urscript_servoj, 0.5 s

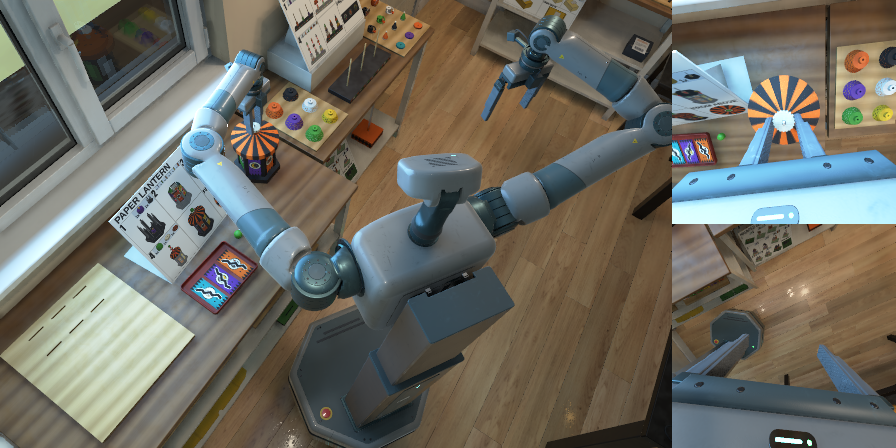R joints 13 112 13 119 -58 100 -148, 360 -484 475, 0 0 -100, 0 -100 0, 128. L joints 92 21 -93 65 -88 88 80, 749 147 230, 0 0 -100, 58 -82 0, 39. Torso joints 733. Base. Camera -291 456 1490, 41 -28 -87, -42 -91 9
servoj([0.2258, 1.9542, 0.2183, 2.0836, -1.0124, 1.7523, -2.5787]) # right
rq_move(0) # right
servoj([1.6012, 0.3634, -1.6242, 1.1426, -1.5301, 1.5417, 1.3912]) # left
rq_move(177) # left
set_torso([0.733])
set_base([0.000, 0.000, 0.0000])

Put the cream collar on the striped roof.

servoj([1.5967, 0.3623, -1.6258, 1.1414, -1.5325, 1.5386, 1.3910]) # left
rq_move(147) # left
set_base([0.000, 0.000, -0.0004])
